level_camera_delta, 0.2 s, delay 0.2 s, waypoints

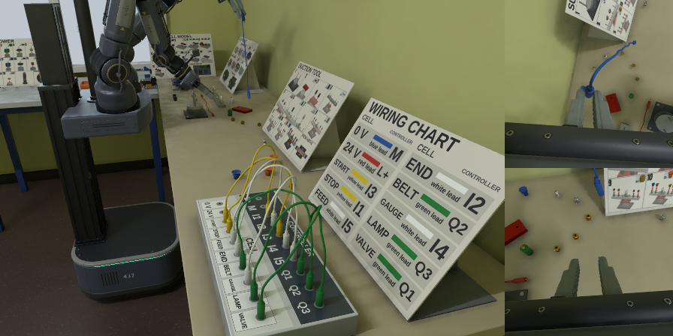R -167 345 1428, 71 69 15, 20 0 -98, 26. L -44 58 1572, 47 88 -9, -84 41 -36, 11. Base. Camera 1267, 0 42 91, 100 0 0

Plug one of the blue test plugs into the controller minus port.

R500500500499499500500 L480490470503501498490 B500500500
